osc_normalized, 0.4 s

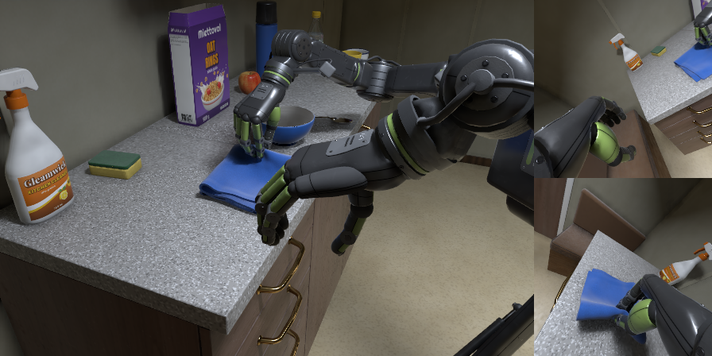R 435 -397 72, 6 2 -100, 87 49 7, 4, tips 12 31 125, 19 50 125, 4 51 126, -13 48 122, -28 49 109. L 530 13 178, 12 -12 -99, -75 63 -17, 49, tips 14 -15 124, 21 -79 125, 3 -79 125, -12 -80 122, -28 -82 109. Camera 709 340 453, -32 -81 -49, -93 36 0

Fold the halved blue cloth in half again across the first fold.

[-0.205, -0.255, -0.182, 0.010, -0.009, 0.130, 1.00, 0.000, 0.000, 0.000, 0.000, 0.000, 0.000, 0.000, 0.000, 0.000, 0.000, 0.000, 0.000, 0.000, 0.000, 0.000, 0.002, 0.001, -0.001, 0.000, 0.000, 0.000, -0.03, 0.000, 0.000, 0.000, 0.000, 0.000, 0.000, 0.000, 0.000, 0.000, 0.000, 0.000, 0.000, 0.000, 0.000, 0.000]
